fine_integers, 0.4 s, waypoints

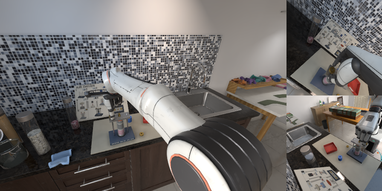R 630 189 197, -1 0 -100, 99 16 -1, 21, tips 21 37 177, 22 97 179, 9 62 106, -14 57 94, -30 56 85. Camera 30 136 618, 86 -20 -46, -23 -97 0
62983,18921,19685,-20288,-23873,18,2126,2120,3670,17711,2188,9665,17852,932,6186,10566,-1380,5680,9388,-2983,5578,8469

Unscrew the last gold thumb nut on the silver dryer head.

62964,18907,19590,-26068,-17536,169,2146,2105,3682,17710,2164,9672,17839,927,6152,10542,-1386,5679,9402,-2957,5581,8473
